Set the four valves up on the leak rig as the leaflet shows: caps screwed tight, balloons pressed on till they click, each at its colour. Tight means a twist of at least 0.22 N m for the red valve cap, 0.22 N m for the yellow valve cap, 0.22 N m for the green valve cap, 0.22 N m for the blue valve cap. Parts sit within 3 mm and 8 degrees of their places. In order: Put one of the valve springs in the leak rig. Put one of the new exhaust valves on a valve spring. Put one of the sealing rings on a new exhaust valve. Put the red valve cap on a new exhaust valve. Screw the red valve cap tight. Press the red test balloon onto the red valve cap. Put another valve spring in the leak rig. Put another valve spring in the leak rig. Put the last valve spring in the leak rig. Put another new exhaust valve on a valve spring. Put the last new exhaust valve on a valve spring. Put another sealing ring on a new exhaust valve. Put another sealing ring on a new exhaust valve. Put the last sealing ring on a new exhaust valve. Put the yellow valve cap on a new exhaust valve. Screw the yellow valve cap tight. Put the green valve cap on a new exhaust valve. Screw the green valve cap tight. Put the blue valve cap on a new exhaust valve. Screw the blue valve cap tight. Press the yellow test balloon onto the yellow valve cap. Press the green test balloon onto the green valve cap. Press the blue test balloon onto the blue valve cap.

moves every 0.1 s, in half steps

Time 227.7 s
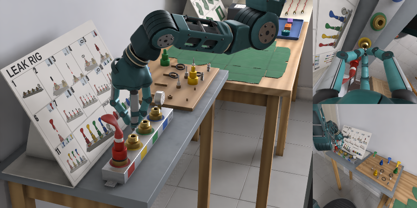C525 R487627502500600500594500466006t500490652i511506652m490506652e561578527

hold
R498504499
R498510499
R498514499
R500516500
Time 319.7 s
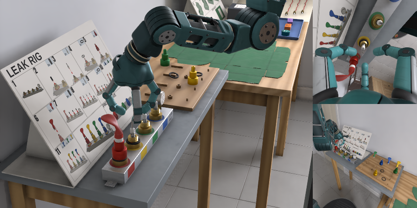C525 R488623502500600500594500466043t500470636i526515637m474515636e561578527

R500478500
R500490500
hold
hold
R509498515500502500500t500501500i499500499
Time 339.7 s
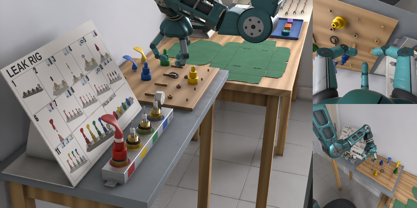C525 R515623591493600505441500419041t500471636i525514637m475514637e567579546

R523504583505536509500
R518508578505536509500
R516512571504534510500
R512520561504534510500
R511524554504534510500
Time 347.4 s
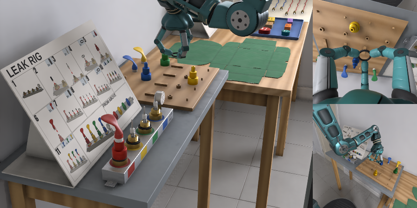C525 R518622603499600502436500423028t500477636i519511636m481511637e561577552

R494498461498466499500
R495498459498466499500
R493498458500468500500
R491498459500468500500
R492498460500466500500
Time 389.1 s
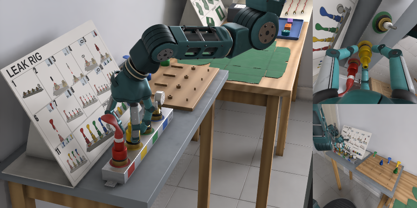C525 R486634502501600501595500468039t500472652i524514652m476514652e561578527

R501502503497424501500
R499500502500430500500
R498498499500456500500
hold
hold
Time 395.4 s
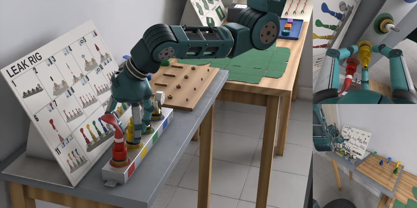C525 R487634502500600500598500481040t500472653i525514652m476514652e562578528

R499500502500430500500
R498500499499454502500
R500500500
hold
hold
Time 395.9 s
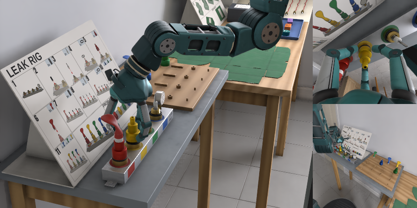C525 R486634502500600500599500514040t500472653i525514652m476514652e565579531

hold
hold
R499502502
hold
R500502500
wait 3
Rt500506500i496498500m504498500
hold
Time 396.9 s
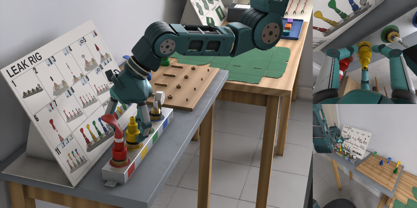C525 R486635502500600500599500514039t500473653i524514652m476514652e565579531

Rt500506500i496498500
Rt500506500i496498500m499500500
Rt500501499i496498500
Rt500505498i495497498m505497498
R502500501t500513494i486492493m516491493
Rt500517492i481489489m521488490
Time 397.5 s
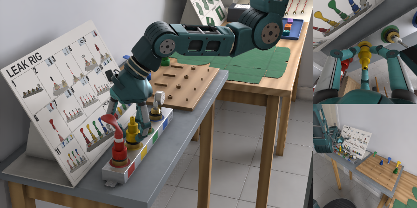C525 R486635502500600500599500514029t500478653i519511652m479512652e565579531

hold
Rm518489491
hold
Rt500516493
hold
Rt500517492i481489490m519488490
Ri481488489
R502498501500516500500t500518492i480488489m521488489
R502498501501544498500t500518491i480488488
R502498501501564498500t500520490i479487487m523487487
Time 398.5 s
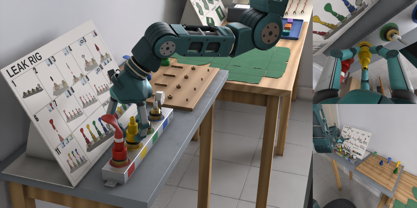C525 R486635502500600500600500500028t500479652i519511652m479512652e564579530

R503498499500574500500t500522489i476485485m525485485
R503498499500576500500i476485485m525485485
R503498499500576500500i476485485m525485485
R501498498500574500500i476485485m525485485
R501498498502574501500
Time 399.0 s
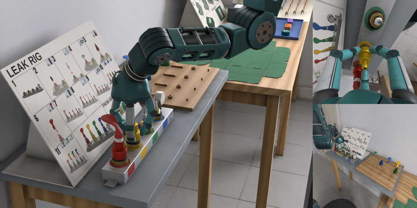C525 R487635502500600499580500439028t500479652i519511652m479512652e558577525

R501498498501574498500
R500498500501574498500
R500498500500574500500i476485485m525485485
R500498500500574500500i476485485m525485485
R500498500500576500500i476485485m525485485
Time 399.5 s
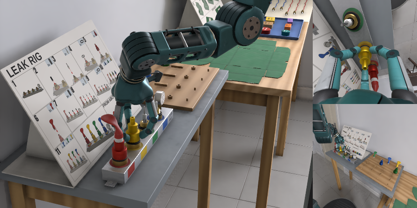C525 R487635502500600500526500403028t500479652i519511652m479512652e549572519

R500498500501576498500i476484485m525485485
R500498500501558498500i476484484m525485485
R499498502500530500500i476484484m525485485
Ri476484484m525485485
Ri476484484m525485485
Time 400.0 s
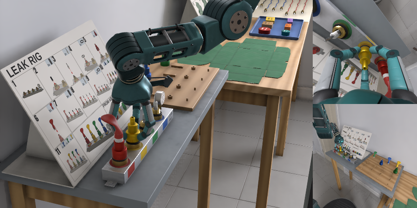C525 R487635502500600500486500401028t500479652i519511652m479512652e542568516

Ri476484484m525485485
Rt500511496i487491494m513492494
Rt500499500i499500500m501500500
Ri501500500m499500500
Rt500499500i501501500m499501500
R500500500t500499499i501501499m499501499
Rt500497499i501501499m498501499
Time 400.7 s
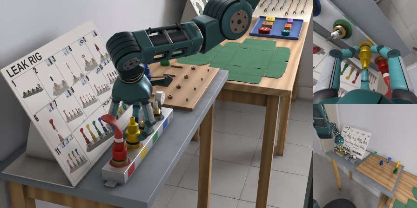C525 R487635502500600500486500401033t500477652i522513653m477513652e542568516

Rt500497500i502501499m497502500
Rm498501500
Rt500497500m500500501
Rt500498500
Rt500498500i501501501
hold
R500500500500484500500
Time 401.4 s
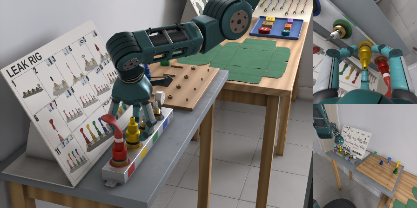C525 R487635502500600500486500401039t500472652i524514652m476514653e542568516

R500500500500456500500
R500500500500434500500
R500500500500426500500m499500500
R500500500500426500500
R500500500500426500500
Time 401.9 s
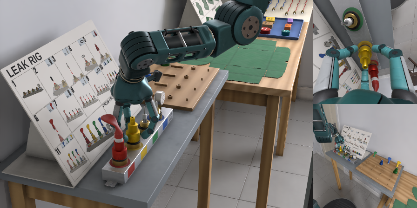C525 R487635502500600500538500407040t500472652i525514652m476514653e550573519

R500500500500426500500
R499500502500426500500
R501500503499426502500
R502500501499426502500
R502500501500426500500
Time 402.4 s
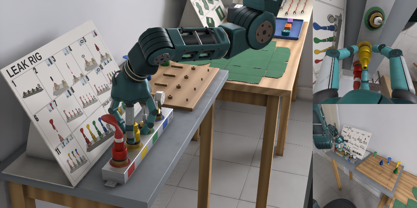C525 R487635502500600500587500450040t500472652i525514653m475514653e559577526

R499500502500426500500
R499500502500426500500
R498500499499426502500
R498500499499442502500
R499500502499468502500
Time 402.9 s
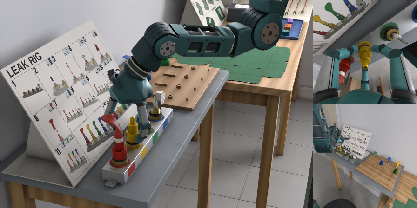C525 R486635502500600500600500506040t500472652i525514653m475514653e564579530

hold
hold
hold
Rt500504500i496497500m505497500
hold
Rt500504500i496497500
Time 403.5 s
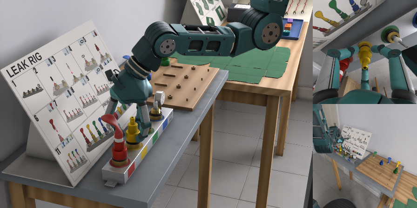C525 R486635502499600500599501514036t500474652i523513653m477513653e565579531

Rt500504500i495497500m500500499
Rt500504500m500500499
Rt500503499i495497498m507496498
Rt500509495i487493493m516491493
Rt500514493i481489489m522487489
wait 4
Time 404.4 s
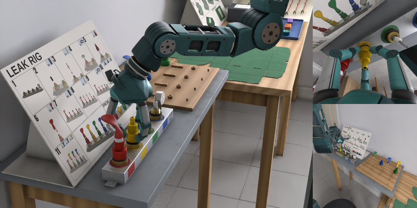C525 R486635502500600500599500514028t500478652i519511652m479512652e565579531

R500500500501530498500
R502500501501560498500
R502500501500574500500
R502500501500574500500
R500500500500576500500
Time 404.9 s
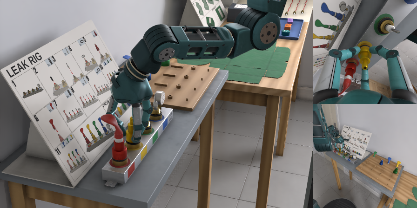C525 R487635502500600500595500469028t500478652i519511652m479512652e562578528

R500500500500576500500
R500500500500574500500
R500500500500574500500
R500500500501576498500
R500500500501576498500
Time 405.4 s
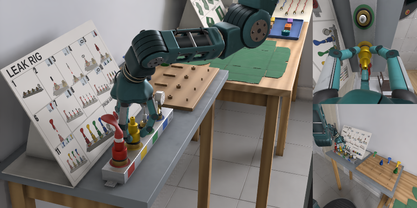C525 R487635502500600500555500417028t500478651i519511652m479512652e553574521

R500500500500574500500
R500500500500574500500t500514494i480489489m521488489
R500500500500574500500t500513494i481490490m520488490
R500500500501568498500i481490490
R499500502501544498500i481490490
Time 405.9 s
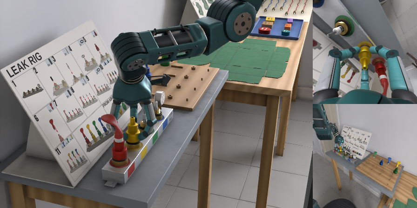C525 R487635502499600500500500400028t500478651i519511652m479512652e543569517

R499498502500518500500i481490490
Rt500514494i480489489m521488489
R499500502500500500500t500516493i477488487m523486487
Rt500513495i481490490m520488490
Rt500514494i480490489m521488489
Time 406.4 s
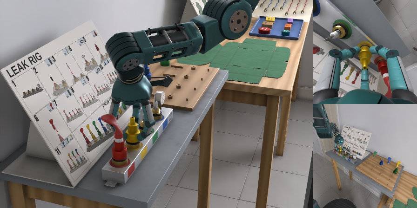C525 R487635502500600500486500401029t500478652i520511652m479512653e541568516

Rt500511495i483491491m517490491
Rt500504499i494497498m506496498
Rt500499500i501500500m499500500
Rt500499500
Rt500498500i501501500m499501500
Rt500498500i501501500m498501500
R500500500t500497500i502501500m498501500
Rt500499499i502501499
hold
Rt500499500i502501500
Rt500498501
Rt500497501
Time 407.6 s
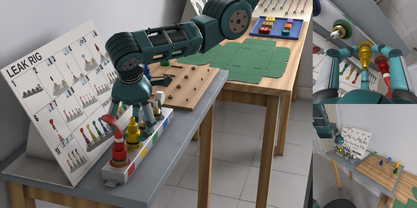C525 R487635502500600500486500401038t500473652i524514652m476514653e541568516

R500500500500496500500
R500500500500470500500
R500500500500444500500
R502500501500428500500
R502500501500426500500
